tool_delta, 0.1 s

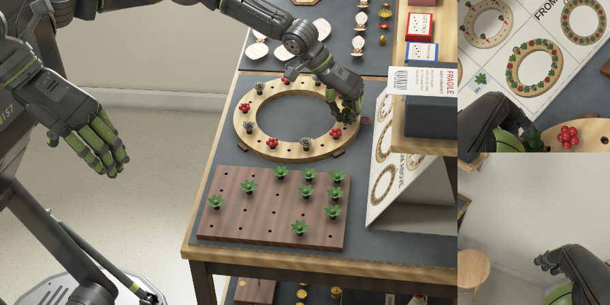R -272 718 803, 0 100 0, 90 0 -43, 96, tips 15 -12 123, 21 106 124, 4 106 125, -13 107 122, -28 104 102. L 162 1161 1343, 4 100 -2, -89 5 45, 4, tips 15 -33 124, 16 -60 125, 7 -45 63, -10 -43 56, -22 -42 51. Base. Camera 1217, -6 68 73, 100 9 0

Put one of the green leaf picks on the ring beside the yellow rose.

R500500500500500500500 L501500506500500500496t501493498i501506498m500500500r500500500l500500500 B500500500
